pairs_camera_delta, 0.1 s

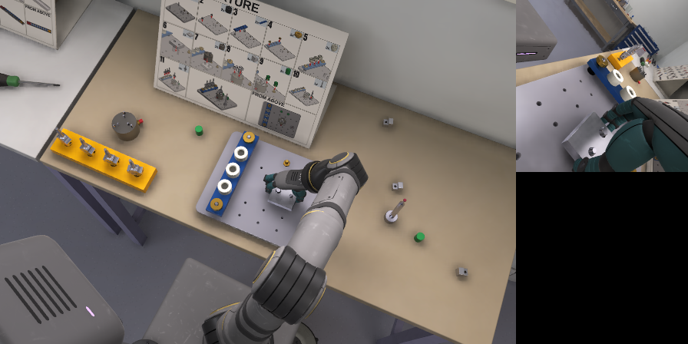R 63 48 1152, 0 35 94, -95 -29 11, 52, tips 17 10 105, 18 76 105, 3 74 106. Base. Camera 1126, 1 -38 -93

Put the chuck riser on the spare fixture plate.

position x=-1 y=+2 z=+5 grip=-15 thumb thumb_x=-1 thumb_y=+22 thumb_z=-3 index index_x=+0 index_y=-8 index_z=+0 middle middle_x=+1 middle_y=-12 middle_z=-1 | base forward=+0 left=+0 turn_left=+0.0
